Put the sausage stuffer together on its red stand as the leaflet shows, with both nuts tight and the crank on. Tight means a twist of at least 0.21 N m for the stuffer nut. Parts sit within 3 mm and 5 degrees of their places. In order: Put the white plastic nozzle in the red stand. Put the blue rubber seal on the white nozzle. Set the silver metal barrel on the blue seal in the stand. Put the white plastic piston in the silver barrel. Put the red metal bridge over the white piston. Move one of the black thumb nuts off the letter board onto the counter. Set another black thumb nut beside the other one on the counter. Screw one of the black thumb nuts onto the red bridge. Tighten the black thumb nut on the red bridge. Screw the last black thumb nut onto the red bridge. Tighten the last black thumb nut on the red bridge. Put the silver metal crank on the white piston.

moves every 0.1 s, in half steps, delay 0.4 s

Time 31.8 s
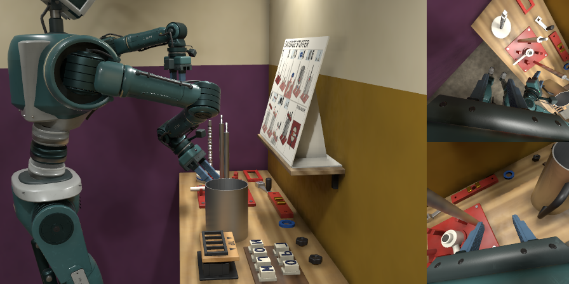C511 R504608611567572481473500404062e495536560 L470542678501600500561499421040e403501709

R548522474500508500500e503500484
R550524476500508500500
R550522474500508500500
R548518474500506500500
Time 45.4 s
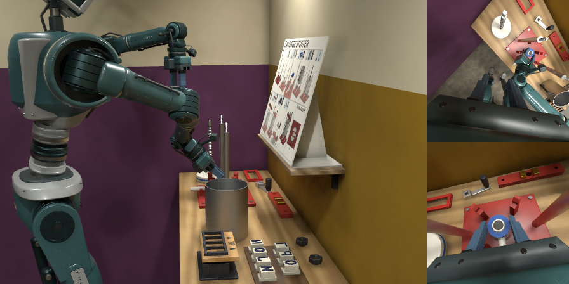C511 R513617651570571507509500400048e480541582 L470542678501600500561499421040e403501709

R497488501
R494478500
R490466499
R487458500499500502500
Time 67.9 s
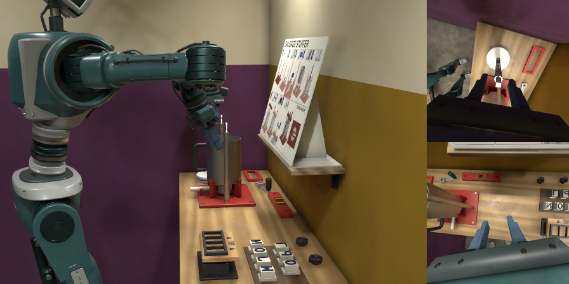C511 R503574587539591513533499405040e496510508 L498576704500600500600500507045e424516698

hold
hold
hold
L501500503
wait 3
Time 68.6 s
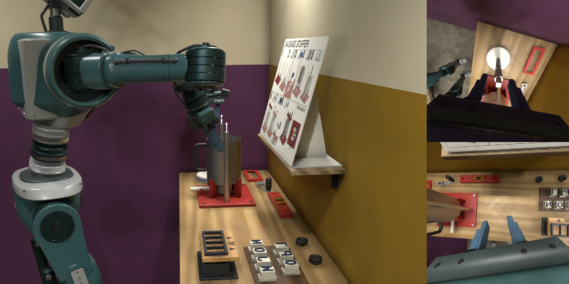C511 R504574587539591512530500405040e495511507 L498576704500600500600500507045e424516698

L502506501500500500495
L502514501
L502522501500500500496
L502526501501500498494
L502532501503500499496
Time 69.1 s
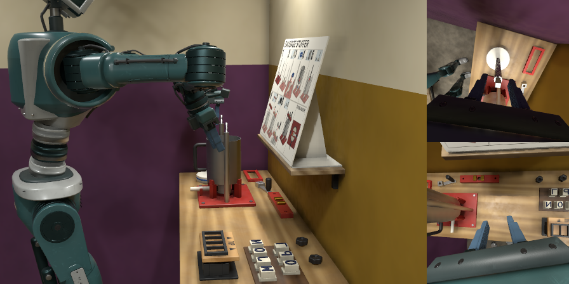C511 R504574587539591512530500405040e495511507 L499576705500600500600500507045e424516697

L500534500502500501496
L501532498
L500526500
L499520502
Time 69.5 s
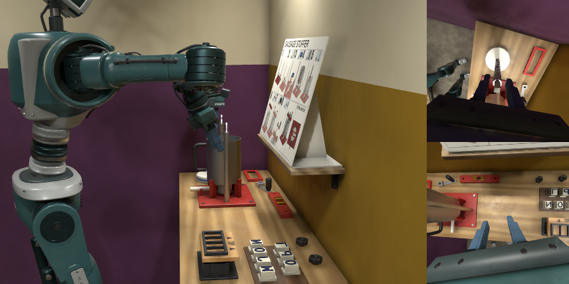C511 R504574587539591512530500405040e495511507 L499581705501600501600499507032e425519697

L501512503
hold
hold
L500500500500500500494
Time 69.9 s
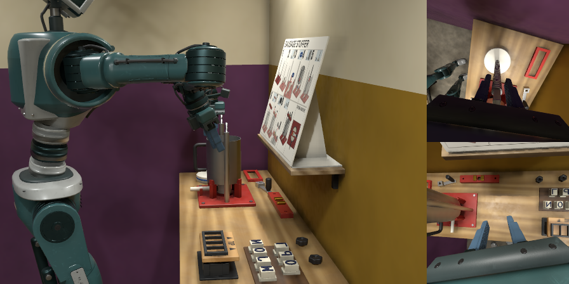C511 R504574587539591512530500405040e495511507 L499587705500600501600500507030e425522696

hold
L500500500500500500494
hold
L500500500500500500494
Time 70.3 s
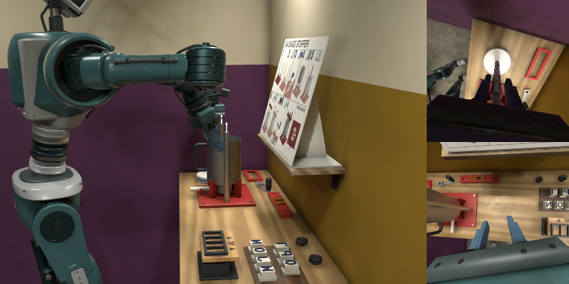C511 R504574587539591512530500405040e495511507 L499589705500600501600500507030e426522696

hold
L502500501500500500494
hold
hold
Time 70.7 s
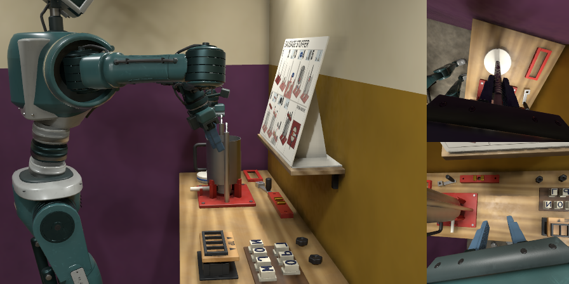C511 R504574587539591512530500405040e495511507 L499589705500600501600500507018e425522696

L500496500
L500494500
L502486501
L502480501
